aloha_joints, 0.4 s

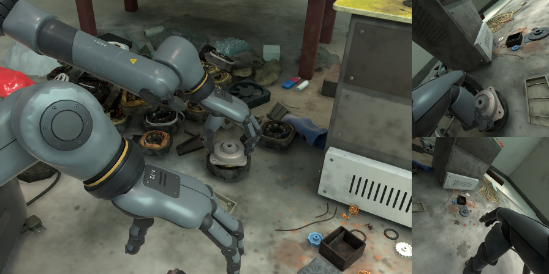R joints 6 12 -36 107 -10 -76 40, 524 -79 191, 0 0 -100, 100 0 0, 96, tips 17 -13 122, 29 106 124, 6 107 125, -18 107 121. L joints 13 31 -30 77 14 -41 33, 606 285 59, 2 0 -100, -100 0 -2, 60, tips 17 -6 124, 27 -81 125, 6 -85 125, -15 -76 121. Torso joints 40. Camera 554 -417 600, 0 81 -59, 100 -1 -1
[0.231, 0.535, -0.519, 1.337, 0.249, -0.721, 0.571, 0.62, 0.017, -0.006, 0.124, 0.027, -0.081, 0.125, 0.006, -0.085, 0.125, -0.015, -0.076, 0.121, 0.110, 0.205, -0.622, 1.874, -0.177, -1.334, 0.704, 1.00, 0.017, -0.013, 0.122, 0.029, 0.106, 0.124, 0.006, 0.107, 0.125, -0.018, 0.107, 0.121, 0.040]

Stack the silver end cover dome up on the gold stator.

[0.229, 0.538, -0.518, 1.345, 0.252, -0.729, 0.570, 0.67, 0.017, -0.003, 0.124, 0.027, -0.083, 0.125, 0.006, -0.088, 0.125, -0.015, -0.079, 0.121, 0.110, 0.206, -0.622, 1.875, -0.177, -1.334, 0.704, 1.00, 0.017, -0.013, 0.122, 0.029, 0.106, 0.124, 0.006, 0.107, 0.125, -0.018, 0.107, 0.121, 0.040]
